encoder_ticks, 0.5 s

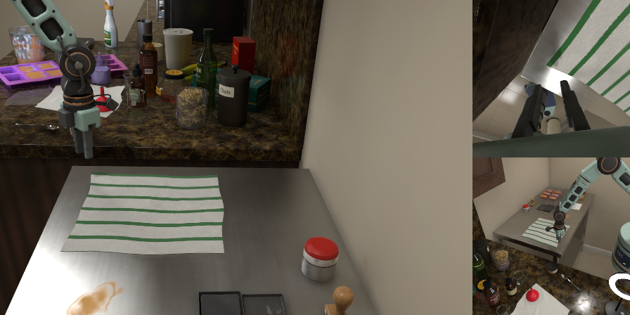R joints 31 46 3 104 -5 30 -23, 506 -258 53, 0 0 -100, -3 -100 0, 27. Torso joints 265. Camera -46 -1138 576, 70 55 -45, 64 -77 6
2399,2568,2084,3232,1994,2392,1785,27,265

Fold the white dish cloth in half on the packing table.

2382,2652,2077,3179,1995,2361,1800,27,265
